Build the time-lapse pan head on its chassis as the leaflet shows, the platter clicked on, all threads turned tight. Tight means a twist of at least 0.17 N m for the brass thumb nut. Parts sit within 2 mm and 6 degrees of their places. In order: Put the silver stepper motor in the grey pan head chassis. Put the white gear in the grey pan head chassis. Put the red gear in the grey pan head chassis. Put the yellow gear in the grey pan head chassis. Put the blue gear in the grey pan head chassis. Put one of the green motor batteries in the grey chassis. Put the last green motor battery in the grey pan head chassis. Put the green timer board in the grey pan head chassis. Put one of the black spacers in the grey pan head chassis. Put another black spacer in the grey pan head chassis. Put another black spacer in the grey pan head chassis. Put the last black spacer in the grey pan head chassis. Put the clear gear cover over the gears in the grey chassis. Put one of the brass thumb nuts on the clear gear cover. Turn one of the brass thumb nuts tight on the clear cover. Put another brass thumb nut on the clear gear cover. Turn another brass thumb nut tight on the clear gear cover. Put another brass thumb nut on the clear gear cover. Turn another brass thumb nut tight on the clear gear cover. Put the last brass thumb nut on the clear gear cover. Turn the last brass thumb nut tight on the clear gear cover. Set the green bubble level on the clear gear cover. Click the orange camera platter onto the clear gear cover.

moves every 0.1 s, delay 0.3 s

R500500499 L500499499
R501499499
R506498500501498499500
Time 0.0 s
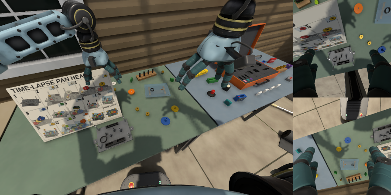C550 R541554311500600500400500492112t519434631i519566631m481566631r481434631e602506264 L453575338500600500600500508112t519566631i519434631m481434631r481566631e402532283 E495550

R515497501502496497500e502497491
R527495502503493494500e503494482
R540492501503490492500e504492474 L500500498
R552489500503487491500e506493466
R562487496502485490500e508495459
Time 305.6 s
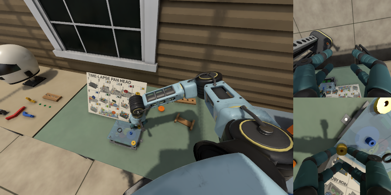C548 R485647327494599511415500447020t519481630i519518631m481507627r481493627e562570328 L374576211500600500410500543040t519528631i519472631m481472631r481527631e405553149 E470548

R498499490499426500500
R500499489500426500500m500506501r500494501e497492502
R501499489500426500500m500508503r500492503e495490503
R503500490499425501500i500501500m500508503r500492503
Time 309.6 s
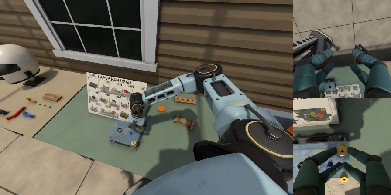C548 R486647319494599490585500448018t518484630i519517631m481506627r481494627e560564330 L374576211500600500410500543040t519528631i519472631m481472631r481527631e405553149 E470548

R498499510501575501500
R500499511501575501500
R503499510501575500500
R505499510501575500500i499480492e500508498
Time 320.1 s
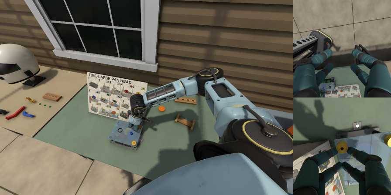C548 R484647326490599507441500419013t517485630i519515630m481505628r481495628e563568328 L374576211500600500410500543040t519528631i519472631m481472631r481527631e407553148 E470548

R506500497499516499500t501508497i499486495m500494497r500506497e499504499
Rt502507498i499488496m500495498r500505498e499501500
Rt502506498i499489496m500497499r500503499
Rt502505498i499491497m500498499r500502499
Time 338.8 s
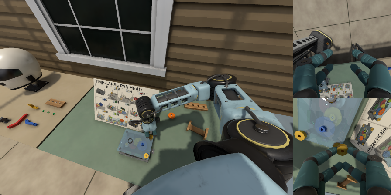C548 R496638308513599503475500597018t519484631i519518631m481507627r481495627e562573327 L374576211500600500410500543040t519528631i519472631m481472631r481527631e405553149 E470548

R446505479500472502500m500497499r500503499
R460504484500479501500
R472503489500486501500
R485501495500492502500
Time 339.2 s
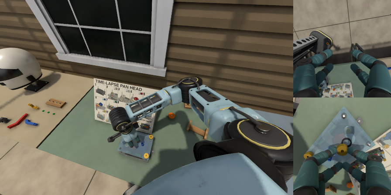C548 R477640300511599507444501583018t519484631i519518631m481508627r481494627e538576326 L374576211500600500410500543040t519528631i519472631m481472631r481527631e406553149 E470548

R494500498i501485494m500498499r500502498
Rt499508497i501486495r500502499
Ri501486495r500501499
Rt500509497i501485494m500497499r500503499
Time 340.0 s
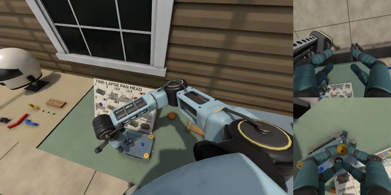C548 R467641297508599509430500572018t518483631i519518631m481508627r481494627e531577325 L374576211500600500410500543040t519528631i519472631m481472631r481527631e406553149 E470548

R501508498t500511496i501481492r500506497
R501509497i501481492
R501509498501500500500t500512496i501481492
R501508499
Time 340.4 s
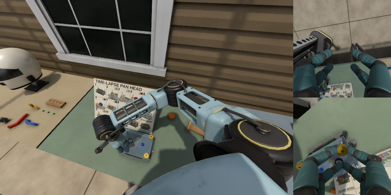C548 R466643297509599509430500572018t518484631i519517631m481507627r481495627e530577324 L374576211500600500410500543040t519528631i519472631m481472631r481527631e406553149 E470548

R501506499
hold
hold
R501500500i501482493
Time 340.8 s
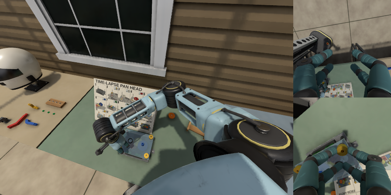C548 R466646296510599510430500572018t518484631i519517631m481507627r481495627e529578324 L374576211500600500410500543040t519528631i519472631m481472631r481527631e406553149 E470548

hold
Rt500511496i501482493m500495498r500505498
hold
R501500500500502500500i501483493m500496498
R502500498500513500500
R503500496500527500500
R504500493500545500500
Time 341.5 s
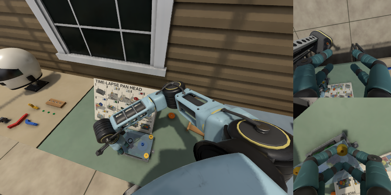C548 R466646296510599510431500572018t518483631i519517631m481507627r481495627e529579324 L374576211500600500410500543040t519528631i519472631m481472631r481527631e405553149 E470548

R504500491500559500500
R503500490501568500500
R501500489501572500500
R499500489501572500500
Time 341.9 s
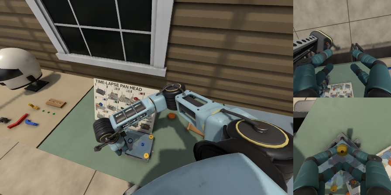C548 R467646294513599504468500595018t518484631i519517631m481507627r481495627e530582322 L374576211500600500410500543040t519528631i519472631m481472631r481527631e405553149 E470548

R496500489500573500500
R494500490500573500500e509521489
R493500492500573500500
R492500494500572500500
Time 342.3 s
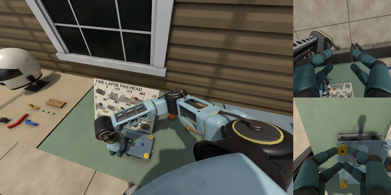C548 R466646291511599493558500582018t518484630i519518631m481507627r481495627e532587320 L374576211500600500410500543040t519528631i519472631m481472631r481527631e406553149 E470548

R491500495501572500500
R490500498501572500500
R490500500500573500500
R491500502500573500500e508520484
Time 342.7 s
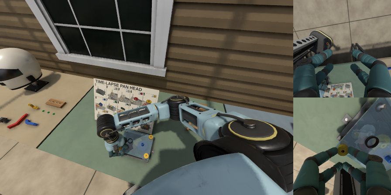C548 R464646289503599487598500522018t518485630i519519631m481507627r481495627e536594316 L374576211500600500410500543040t519528631i519472631m481472631r481527631e405553148 E470548

R491500504500573500500
R493500505501573500500
R494500507501573500500
R496500508501573500500e503513486
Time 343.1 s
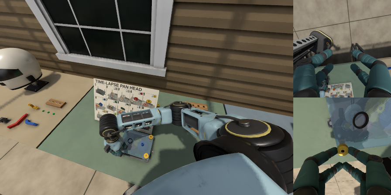C548 R460646290493599489581499441018t518485630i519518631m481507627r481495627e538600311 L374576211500600500410500543040t519528631i519472631m481472631r481527631e405553148 E470548

R498500508501573500500e501506493
R500500509501573500500i501481493m500495498e499498502
R502499509501571500500t500511496i501481492m500494497r500506497e497492509
R503499507501562501500t500513496i501480492m500493497r500507497e497494506
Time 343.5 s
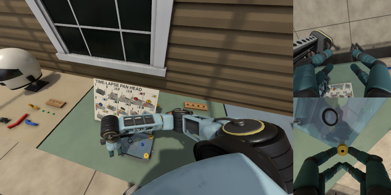C548 R458646293488599498509499400018t518484631i519518631m481507627r481495627e540605307 L374576211500600500410500543040t519528631i519472631m481472631r481527631e405553149 E470548

R503499505501550501500
R503499503500532501500t500513495
Ri501482493m500494497r500506497
Rt500512496i501484494m500495498r500504498
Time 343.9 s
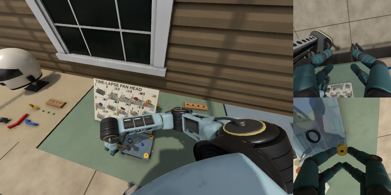C548 R459646296490599508440500420017t518483631i519517631m481507627r481495627e539603309 L374576211500600500410500543040t519528631i519472631m481472631r481527631e405553149 E470548

Rt501511496i501485494m500496498
Rr500503498
Ri501485495m500497499r500503499
R499500498500493500500t500505498i500493497m500498499r500502499
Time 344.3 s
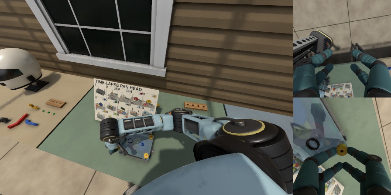C548 R460646297490599509429499430018t518483631i519517631m481507627r481495627e539604308 L374576211500600500410500543040t519528631i519472631m481472631r481527631e405553149 E470548

R498500497500481499500t499500500i500500499m500499500r500501500
R497500494500464499500t499498500i500502500m500502500r500498500
R496500492500448499500t499497500i500504500m500504500r500496500
R497500491500437500500t500496499i500506500m500508501r500490501
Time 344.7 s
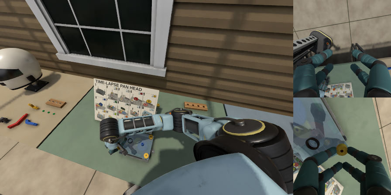C548 R459647296490599508434499425019t519482631i519517631m481508627r481494627e539603308 L374576211500600500410500543040t519528631i519472631m481472631r481527631e405553149 E470548

R499499490499432501500t500496499i500504500m500510502r500488502
R503499490499430501500t501498500m500510503r500489503
R505499490499430501500t500500501r500492502
R506499491499430500500m500505502r500495502
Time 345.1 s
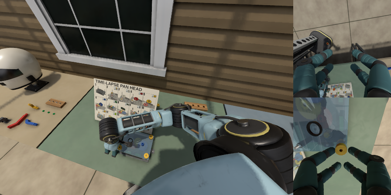C548 R458647293488599501494500400029t518477631i519522631m481514628r481486628e538598313 L374577211500600500410500543040t519528631i519472631m481472631r481527631e406553149 E470548

R507499493499430500500t500501500r500497501
R508499494499430500500
R509499495499430501500
R511499497499430501500m500501500r500499500
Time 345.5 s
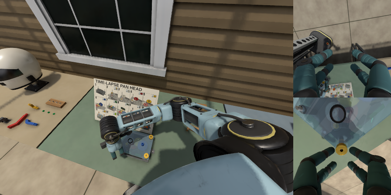C548 R460647290492599492568500427029t518477631i519523631m481521631r481479631e537592318 L374576211500600500410500543040t519528631i519472631m481472631r481527631e406553149 E470548

R512499499499430501500
R511499501500430500500
R510499503500430500500
R509499505500430500500
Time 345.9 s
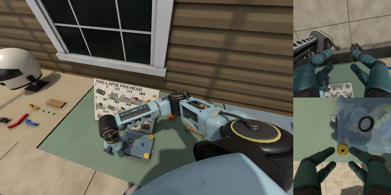C548 R463647289500599488600500500029t519477631i519523631m481522631r481478631e535587321 L374576211500600500410500543040t519528631i519472631m481472631r481527631e406553149 E470548

R509500506499430500500
R508500508499430500500
R506499509499430500500
R503499510499429500500
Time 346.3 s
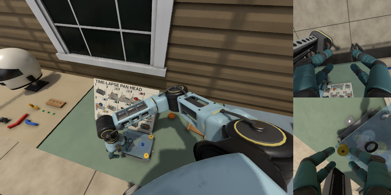C548 R466647290509599492569500573029t519477631i519523631m481523631r481477631e532582323 L374577211500600500410500543040t519528631i519472631m481472631r481527631e406553149 E470548

R501499509499429500500
R500500509500430500500
R498500509500430500500
R497499508500436500500t500505500i500496500m500495500r500505500
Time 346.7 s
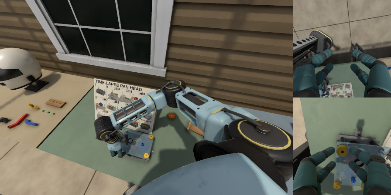C548 R467647293512599501494500600029t519477631i519523631m481523631r481477631e529576324 L374576211500600500410500543040t519528631i519472631m481472631r481527631e406553149 E470548

R496499506499445500500
Rt500505500m500495500
R501499500500496500500t500499500i500496500m500496500r500504500
R504499497500526500500t500503499m500497499r500503499
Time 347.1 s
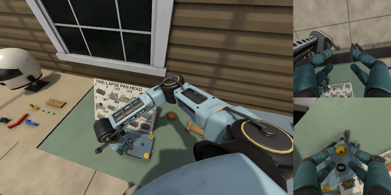C548 R466647296509599509427500568024t519480631i519520631m481520631r481480631e527571325 L374576211500600500410500543040t519528631i519472631m481472631r481527631e406553149 E470548

R506500495500548500500t500507498i500492498m500491497r500509497
R506500492500562500500t500512496i500485494m500485494r500515494
R505500491501568500500t500513495i500483492m500484493r500516493
R503500490501570500500t500514495i500481492m500487494r500513494e507518496
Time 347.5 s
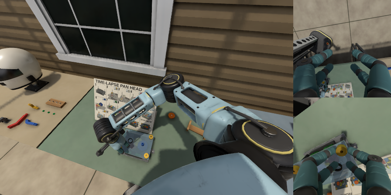C548 R466646296510599507437501578020t518481631i519517631m481515630r481485630e527572325 L374576211500600500410500543040t519528631i519472631m481472631r481527631e406553149 E470548

R501499489501570500500m500492496r500508496e508519495
R499499490501570500500r500508497
R497499490500570500500t500512496
R495499491500570500500t500511496i500482493m500493497r500507497
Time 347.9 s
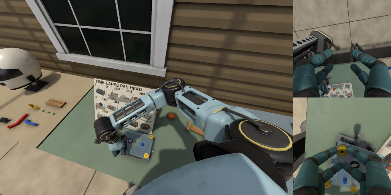C548 R467646293512599498512500599018t518483630i519517630m481506627r481494627e529577324 L374576211500600500410500543040t519528631i519472631m481472631r481527631e406553149 E470548

R494499492500570500500i500483494m500494498r500506498
R493500494500570500500t500509497i500484494m500496498r500504498
R492500495501570500500t500508498i500485495m500497499r500503499
R491500497501570500500t500507498i500487495m500498499r500501499
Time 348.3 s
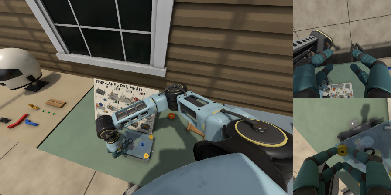C548 R465646290507599490580500560018t518484630i519518631m481506627r481494627e532583322 L374576211500600500410500543040t519528631i519472631m481472631r481527631e406553148 E470548

R491499499500570500500t500506498i500488496m500499500r500501500
R491500500500570500500t500504499i500490497m500501501r500498501
R492500502500570500500t500503499i500492497m500503501r500497501
R493500504501570500500t500502499i500493498m500504501r500496501
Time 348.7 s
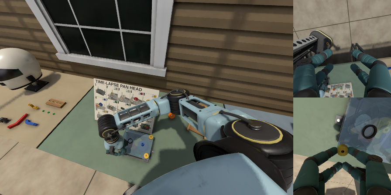C548 R462646289497599488596500472018t518484631i519518631m481507628r481493628e535588320 L374576211500600500410500543040t519528631i519472631m481472631r481527631e406553148 E470548

R494500505501570500500i500494498m500504501r500496501
R495500507501570500500i500492498m500502501r500498501
R497499508501570500500t500507498i500488496m500496499r500504499
R500499509501571500500t500512496i500482493m500490496r500510496
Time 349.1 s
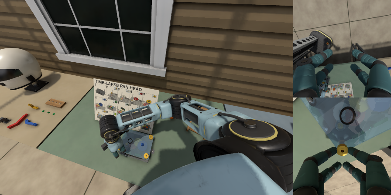C548 R459647291490599494546500411020t518482631i519518631m481511629r481489629e537593317 L374576211500600500410500543040t519528631i519472631m481472631r481527631e406553148 E470548

R502500509501571500500t500514495i500480491m500487494r500513494
R503500508501565501500i500481492m500491496r500509496
R504499506501555501500t500511497i500485494m500495498r500505498
R504499504501539500500t500510497i500487495m500497499r500503499
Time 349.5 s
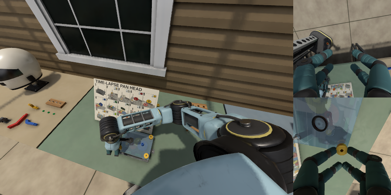C548 R459647294489599502476500403018t518482631i519517631m481506628r481494627e538599313 L374576211500600500410500543040t519528631i519472631m481472631r481527631e405553149 E470548

R502499501501522500500t500509497i500488496m500498499r500502499
Rt500508498i500490497m500499500r500501500
Rt500507498i500492497m500501500r500499500
R501499499500501500500m500502500r500498500
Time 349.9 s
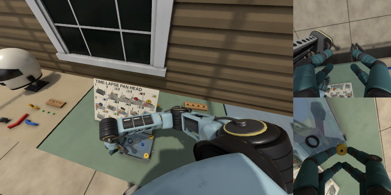C548 R460647296491599508431500427018t518482631i519517631m481506628r481493628e538602309 L374576211500600500410500543040t519528631i519472631m481472631r481527631e405553149 E470548

Rt500507498i500494498m500503501r500497501
Rt500506498
R500500499500497500500t500505499i500495499m500501501r500499501
R499500498500487501500t500502500i500498500m500499500r500501500
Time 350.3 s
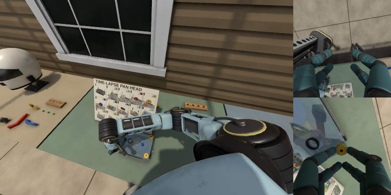C548 R460647296492599509429500430019t518482631i519517631m481508628r481492628e538603309 L374576211500600500410500543040t519528631i519472631m481472631r481527631e405553149 E470548

R498500496500473501500t500499500i500501500m500500499r500500499
R498500494500456501500t500497500i500503500m500502500r500498500
R498500492500443500500t500495500i500505500m500505500r500495500
R499500491499434500500i500504500
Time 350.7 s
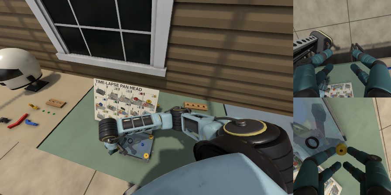C548 R459647296491599507438500421021t518481632i519517631m481509629r481491629e538602310 L374576211500600500410500543040t519528631i519472631m481472631r481527631e405553149 E470548

R501500490499431500500m500505500r500495500
R503499490499430501500t500501499m500507501r500493501
R505499490499430501500i500501500m500507502r500493502
R506499492499430500500m500507502r500494502
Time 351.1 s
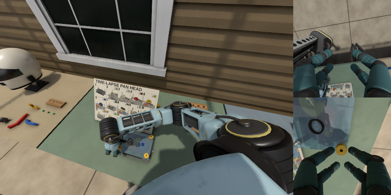C548 R458647293488599500504500400029t518476632i519521631m481513629r481486629e538597315 L374577211500600500410500543040t519528631i519472631m481472631r481527631e406553149 E470548

R508499493499430500500r500496501
R509499495499430500500r500497501
R510499496499430501500
R511499498499430501500m500501500
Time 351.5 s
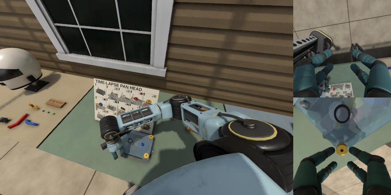C548 R460647290492599491575500434029t518477631i519522631m481521631r481480631e537591319 L374577211500600500410500543040t519528631i519472631m481472631r481527631e406553149 E470548

R511499500499430500500
R511499502499430500500
R510499503499430500500
R509500505499430500500
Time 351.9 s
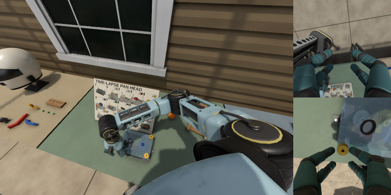C548 R464647289503599488598500520029t518477631i519522631m481522631r481478631e534585322 L374577211500600500410500543040t519528631i519472631m481472631r481527631e406553149 E470548

R508500507500430501500
R507499509500430501500
R505499509500429501500
R503499509499429500500
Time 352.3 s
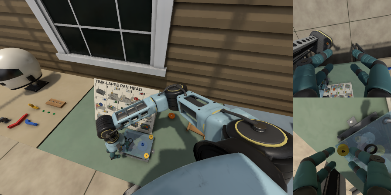C548 R466647291510599492561500579029t518477631i519522631m481522631r481478631e531580323 L374577211500600500410500543040t519528631i519472631m481472631r481527631e406553149 E470548

R501499509499430500500
R498499509500430500500
R497499509500432500500t500505500i500495500m500496500r500505500
R496500507500440500500
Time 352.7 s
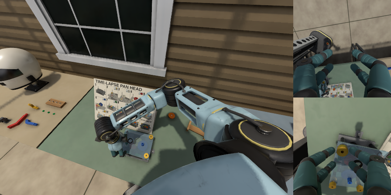C548 R467647294511599503474500596029t518477631i519522631m481522631r481478631e528575325 L374577211500600500410500543040t519528631i519472631m481472631r481527631e406553149 E470548

R497500505500454500500i500495500m500496500r500505500
R500500502500482500500t500501500i500499500m500499500r500501500
R502499499500511500500t500504498i500494498m500495498r500506498
R505499496500538500500t500509497i500487495m500488496r500513495e503512498
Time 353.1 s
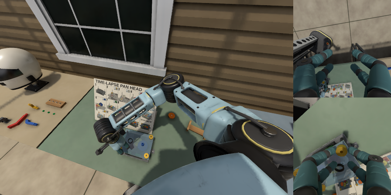C548 R466647297508599509423500564022t518481631i519518631m481519631r481482631e526570326 L374577211500600500410500543040t519528631i519472631m481472631r481527631e406553149 E470548

R506499493500556500500t500513495i500481492m500482493r500518492
R505499491500565500500m500486494
R504499490501569500500t500513495i500481492m500490496r500509496
R502499489501570500500
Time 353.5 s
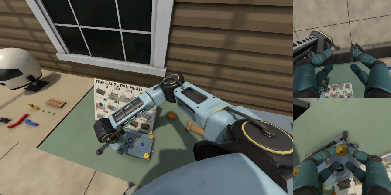C548 R467646295511599505453500588018t518482630i519516630m481507627r481494626e527572325 L374576211500600500410500543040t519528631i519472631m481472631r481527631e406553149 E470548

R500499489501570500500
R498499489500570500500
R496499490500570500500
R494499491500570500500
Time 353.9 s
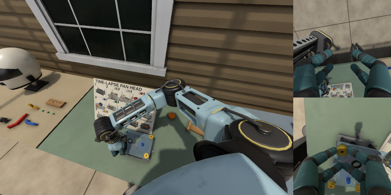C548 R467646292512599498522500598018t518483630i519517631m481507627r481495627e529578324 L374576211500600500410500543040t519528631i519472631m481472631r481527631e405553148 E470548

R493499492500570500500
R492499494500570500500
R491499496501570500500
R490499498501570500500
